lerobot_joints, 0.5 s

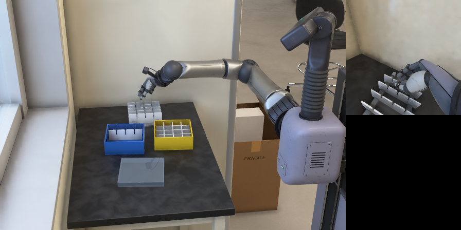R joints 136 76 51 94 -124 -76 118, 547 -468 79, 57 2 -82, 4 -100 0, 9, tips 13 29 104, 20 50 105, 5 51 105, -8 34 55. Torso joints 618. Base. Camera 559 1257 845, -7 -89 -44, -100 8 0
{"j1.pos": 136.1, "j2.pos": 75.7, "j3.pos": 51.4, "j4.pos": 94.3, "j5.pos": -124.4, "j6.pos": -76.3, "j7.pos": 118.4, "grip.pos": 11, "thumb_x.pos": 12.6, "thumb_y.pos": 28.6, "thumb_z.pos": 104.0, "index_x.pos": 19.7, "index_y.pos": 50.3, "index_z.pos": 105.4, "middle_x.pos": 5.2, "middle_y.pos": 50.6, "middle_z.pos": 105.0, "ring_x.pos": -8.4, "ring_y.pos": 33.8, "ring_z.pos": 55.1, "t1.pos": 617.9, "forward.pos": 0.0, "left.pos": 0.0, "turn_left.pos": 0.0}

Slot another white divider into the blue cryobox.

{"j1.pos": 136.1, "j2.pos": 78.0, "j3.pos": 50.6, "j4.pos": 93.9, "j5.pos": -125.6, "j6.pos": -74.1, "j7.pos": 116.6, "grip.pos": 11, "thumb_x.pos": 12.8, "thumb_y.pos": 28.5, "thumb_z.pos": 104.0, "index_x.pos": 19.7, "index_y.pos": 50.6, "index_z.pos": 105.5, "middle_x.pos": 5.2, "middle_y.pos": 50.6, "middle_z.pos": 105.1, "ring_x.pos": -8.4, "ring_y.pos": 33.9, "ring_z.pos": 55.1, "t1.pos": 617.9, "forward.pos": 0.0, "left.pos": -0.1, "turn_left.pos": 0.0}
